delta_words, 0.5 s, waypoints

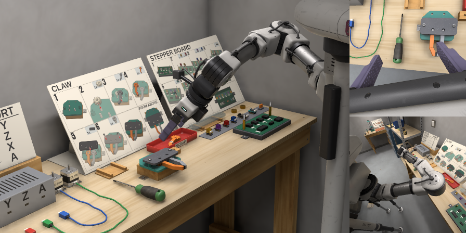R -24 599 1509, -54 80 26, 43 0 90, 99. Camera 796, -1 35 94, 100 3 0

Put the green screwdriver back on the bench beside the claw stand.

done
